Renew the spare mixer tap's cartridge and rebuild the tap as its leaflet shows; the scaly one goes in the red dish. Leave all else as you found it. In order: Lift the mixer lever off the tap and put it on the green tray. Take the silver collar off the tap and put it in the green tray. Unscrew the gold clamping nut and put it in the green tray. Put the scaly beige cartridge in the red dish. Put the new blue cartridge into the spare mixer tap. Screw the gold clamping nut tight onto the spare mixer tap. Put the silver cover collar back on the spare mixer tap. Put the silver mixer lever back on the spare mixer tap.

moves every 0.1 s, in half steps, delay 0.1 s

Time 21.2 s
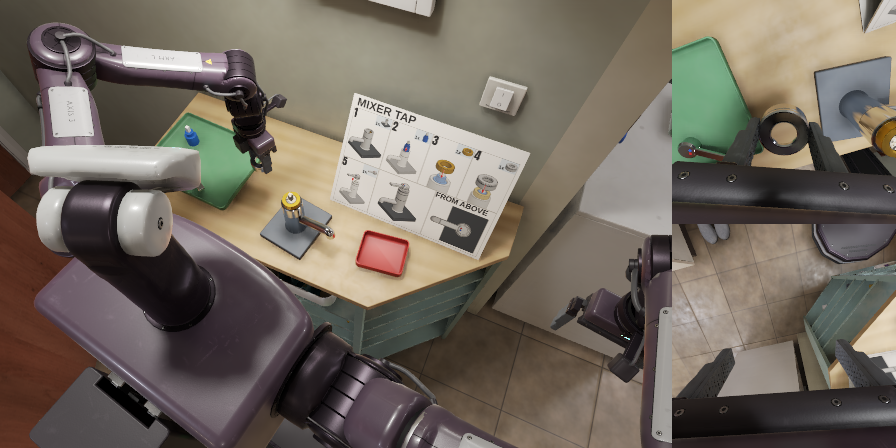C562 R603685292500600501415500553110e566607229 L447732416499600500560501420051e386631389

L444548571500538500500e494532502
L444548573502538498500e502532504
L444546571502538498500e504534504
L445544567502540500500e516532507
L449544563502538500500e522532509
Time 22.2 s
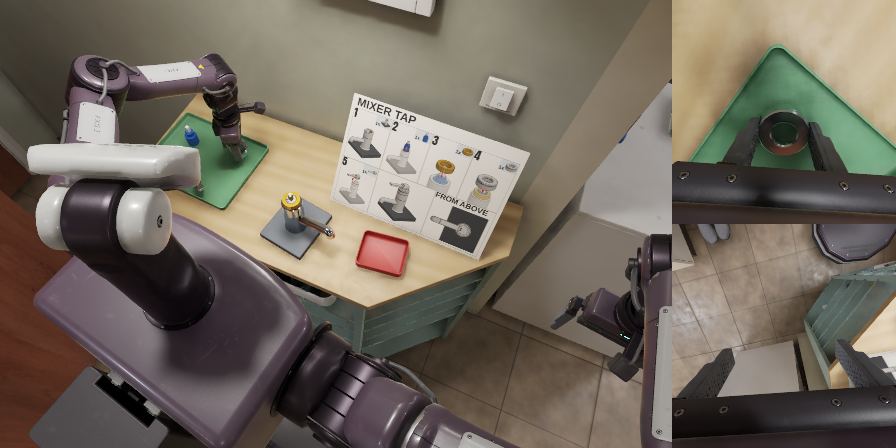C562 R603685292500600501415500553110e566607229 L426759444500600500514500401051e391646391

L500522498500500500519
L500508498
hold
hold
hold
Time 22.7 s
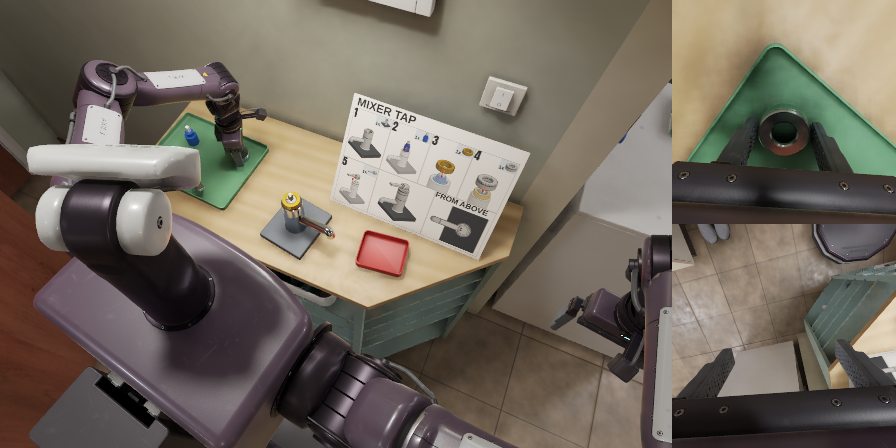C562 R603685292500600501415500553110e566607229 L426763444499600500514500401065e393649392

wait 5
L500498498
hold
hold
hold
L500478496
L500456494
L505444490
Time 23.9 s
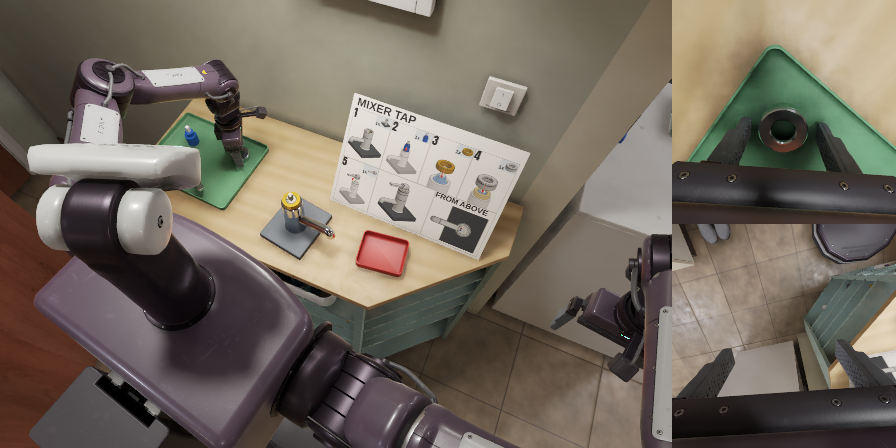C562 R603685292500600501415500553110e566607229 L426760443499600500514500401070e392648392

L513442479500504500503
L520446467500524500500
L530452454500544500500
L541454442500554500495
L549452433500556500493
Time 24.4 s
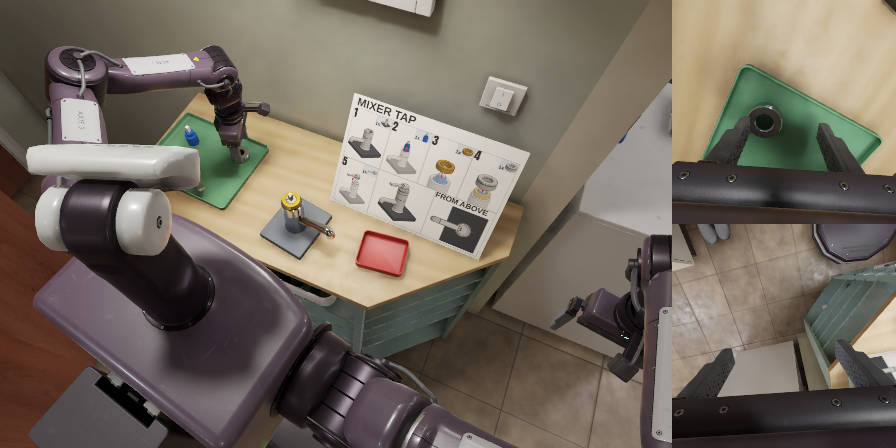C562 R603685292500600501415500553110e566607229 L434744433500600501485501401073e385639389

L551450431500556500500
L550450429498556500500
L550448427498556500500
L550448429498556500500e518470503
L549450431498556500500e522466503
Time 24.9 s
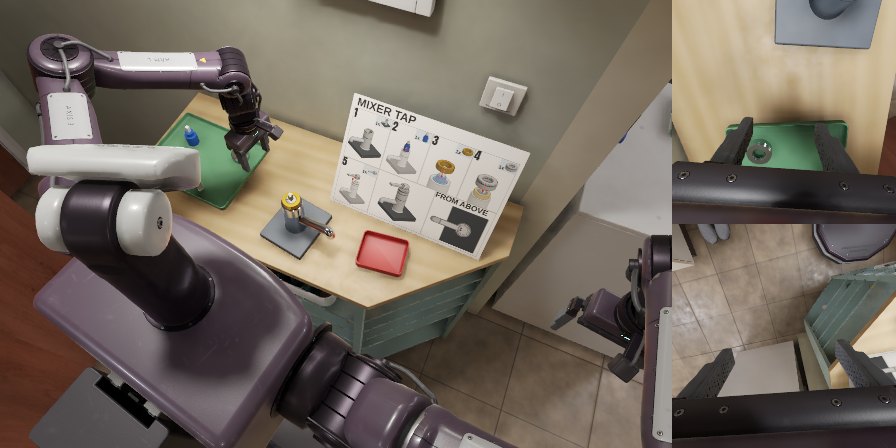C562 R603685292500600501415500553110e566607229 L447731416500600501440501420066e384633389

L548452429500556500496
L551458431500554500500
L551466431498552500500
L550482429498552500500
L550496429500550500500
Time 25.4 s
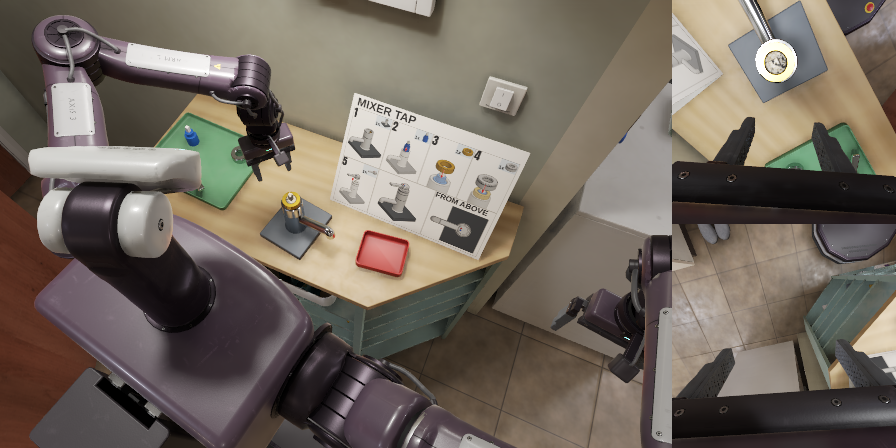C562 R603685292500600501415500553110e566607229 L463720395500600501406500467062e394625390

L539502442500538500500
L526502461498526500503
L511500479498514498500
hold
hold
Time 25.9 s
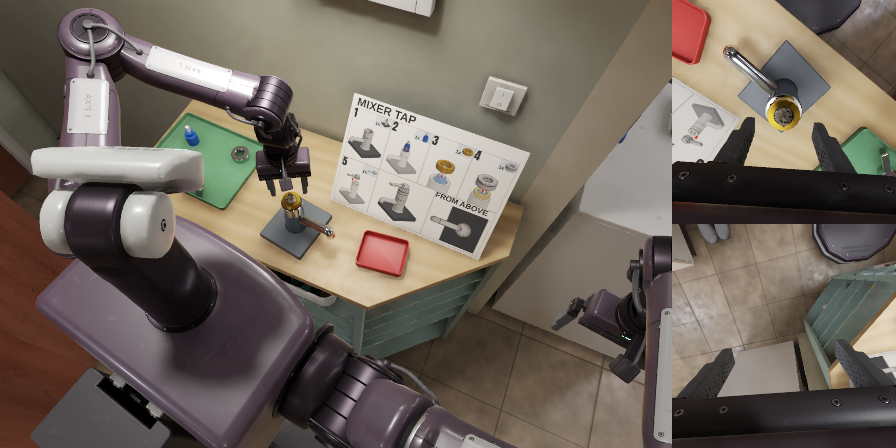C562 R604686292500600501415500553110e566607229 L470721386500600500401500488062e401624391

L496500500500500500503
L498500500500500500495
hold
hold
L496498500500500500505
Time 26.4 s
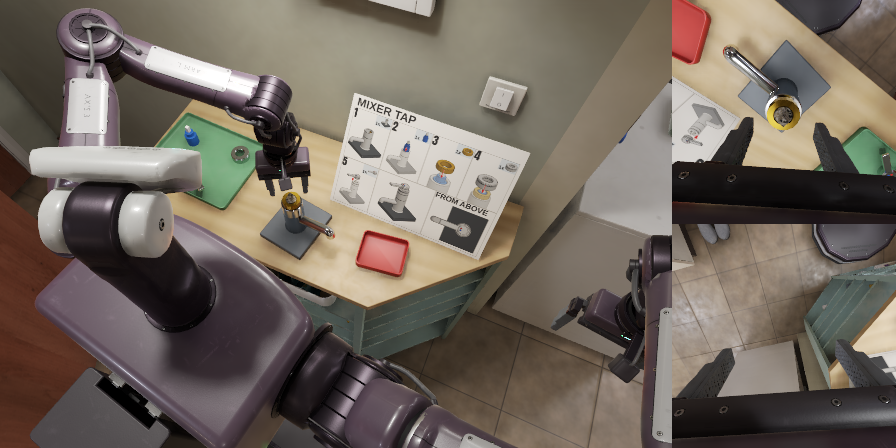C562 R604685292500600501415500553110e566607229 L470721386500600500401500488064e401624391

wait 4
L496500500
hold
hold
hold
L498524498
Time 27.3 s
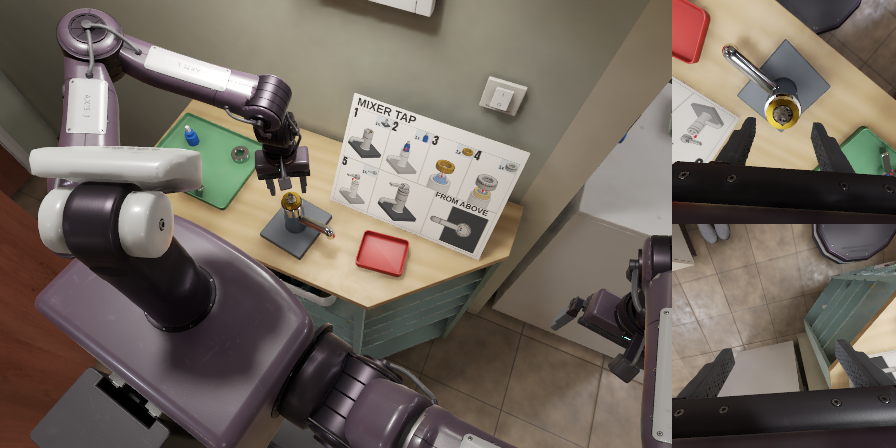C562 R604685292500600501415500553110e566607229 L470721387500600500401500488060e401624391

L498546496
L498550498
L498542500e516514505
L498524498
L498506498
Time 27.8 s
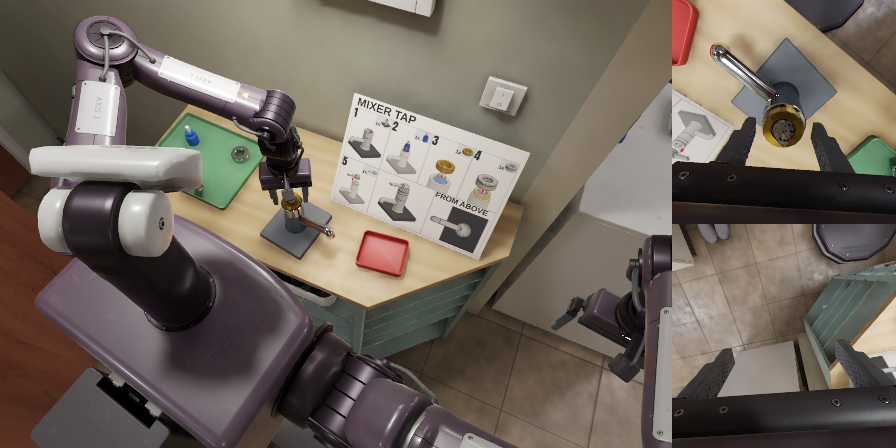C562 R604685292500600501415500553110e566607229 L470732386500600500401500488060e404628393

hold
L498498498500500500471
hold
hold
hold
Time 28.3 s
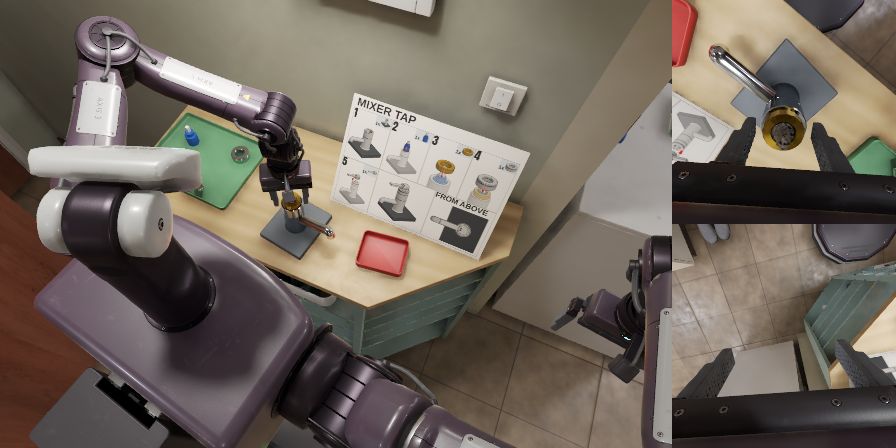C562 R603685292500600501415500553110e566607229 L470732386500600500401500488057e405628393

L496498500
hold
hold
hold
L496498500502484500500
L496498500502464500500
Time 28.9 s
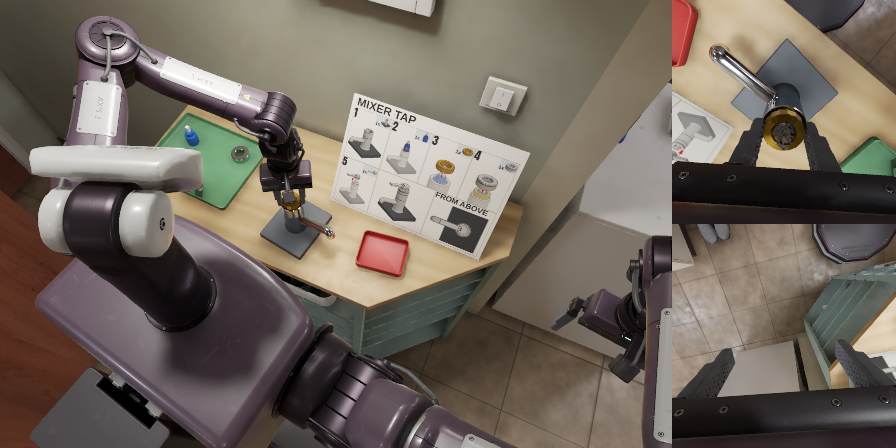C562 R604685292500600501415500553110e566607229 L470732386500600500401500487043e404628393

L496498500500434500500
L496496500500408500500
L494498500500396500500
L494498500500394500500e494514502
L494498500500394500500
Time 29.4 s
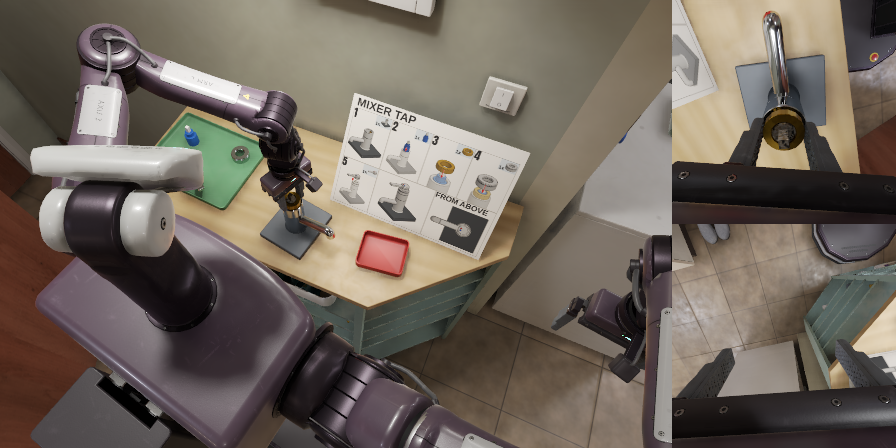C562 R604685292500600501415500553110e566607229 L470732386500600500438500421043e403632393

L494498500500394500500
L494498498500394500500
L494498498500394500500e502510500
L494498498500394500500e506496500
L494498498500394500500e508492500
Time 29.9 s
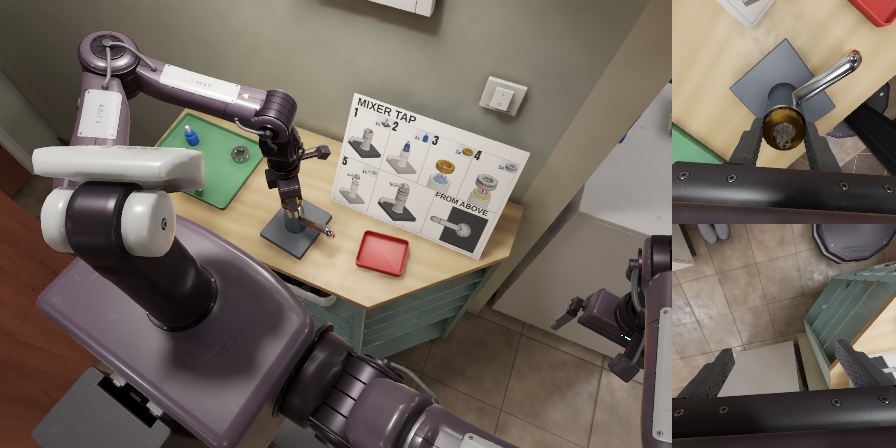C562 R604686292500600501415500553110e566607229 L471732386500600500534500406043e402636394

L494498496500394502500
L494498496500394502500
L494498496500394500500e508496500
L494498496500394500500
L494498496500394500500e506504500
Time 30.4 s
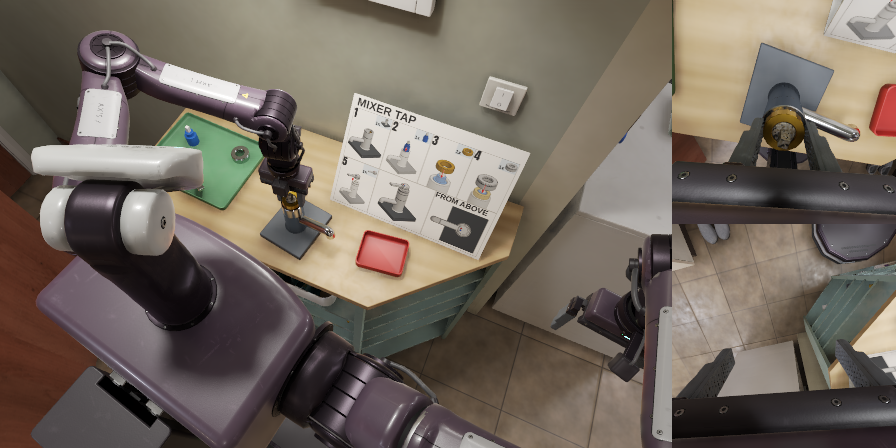C562 R604685292500600501415500553110e566607229 L471732387500600500598500480043e402636394

L496498496498394500500e508496500
L496498496498394500500e510492499
L496498496500394500500
L496498496500394500500
L496498496498396500500e506496500
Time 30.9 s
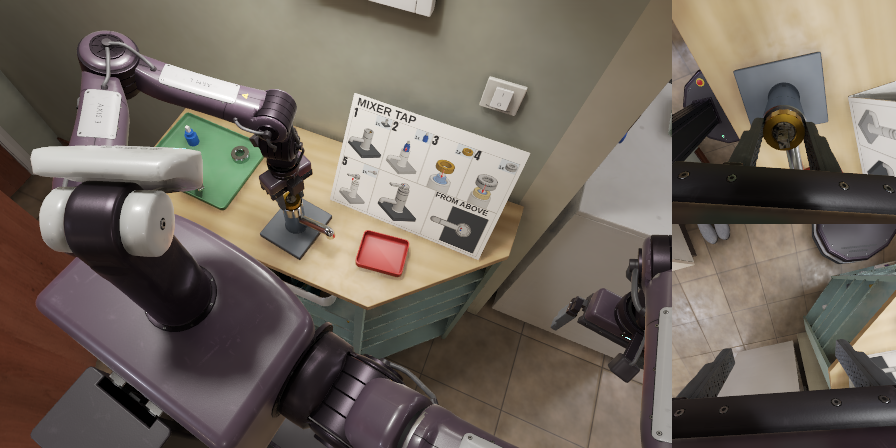C562 R604685292500600501415500553110e566607229 L470732387500600500568500573043e402636394

L498498496498396500500
L498498496500394500500e500504502
L498498498500394500500e500504502
L498498498500396500500e506494500
L498498498500394500500
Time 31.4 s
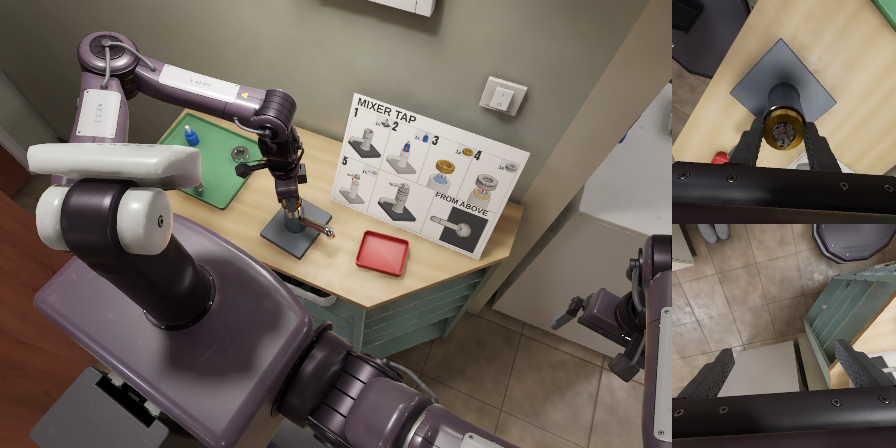C562 R603685292500600501415500553110e566606229 L470732387500600500474500596043e402636394

L498498498500398500500e498508502
L498498500500416500500
L496498500500436500514
L496498500500464498510
hold
